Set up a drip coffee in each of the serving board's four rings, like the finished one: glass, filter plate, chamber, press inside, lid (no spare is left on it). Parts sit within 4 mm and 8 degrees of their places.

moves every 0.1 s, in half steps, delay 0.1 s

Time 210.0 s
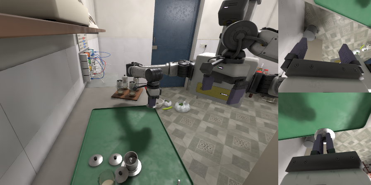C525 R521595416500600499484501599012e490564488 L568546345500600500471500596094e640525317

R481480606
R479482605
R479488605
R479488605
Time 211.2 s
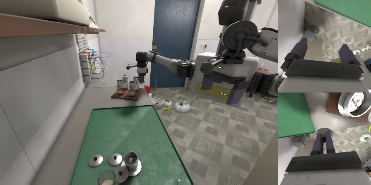C525 R507584485500600499484501599012e535551558 L568546346500600500471500596094e640525316

R478488607e585502536
R479488605
R478490602
R477494604
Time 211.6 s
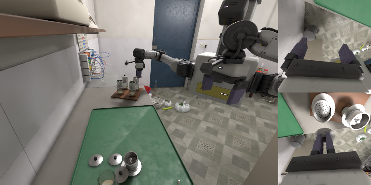C525 R502582508500600499483501599012e554550566 L568546346500600500471500596094e640525316

R477498604e550504511
R483504591e540510509
R487508573
R490516546
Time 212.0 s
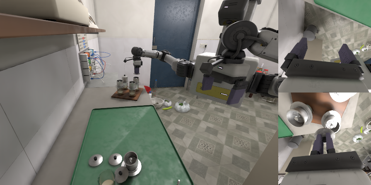C525 R498582529500600499484501599012e566551569 L568546346500600500471500596094e640525316

R496520524
R499518508
R499512502
hold
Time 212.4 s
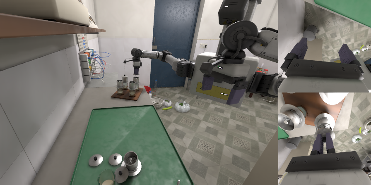C525 R497586534500600500483500599012e569552570 L568546345500600500471500596094e640525316

hold
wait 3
R498502499
R500508500
R500512500
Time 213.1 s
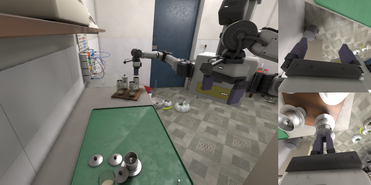C525 R497586534500600500484500599012e569552570 L568546346500600500471500596094e640525316

R501512498
R501510498
R500510500
R500510500
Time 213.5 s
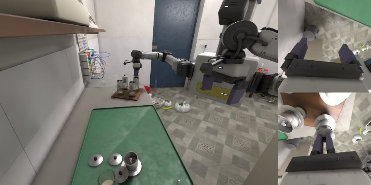C525 R497589534500600500484500599012e569553570 L568546345500600500471500596094e640525316

R501510498
R501508498
R500508500
R500510500
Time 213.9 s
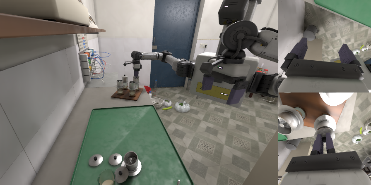C525 R497591534500600500484500599012e569553570 L568546345500600500471500596094e640525316

R500510500
R500510500
R500510500e504508502
R500508500e504508502
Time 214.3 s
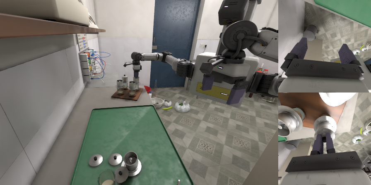C525 R497593534500600500484500599012e569553570 L568546345500600500471500596094e640525316

Re500502500
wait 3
R502504501500500500514
R502504501500500500513
hold
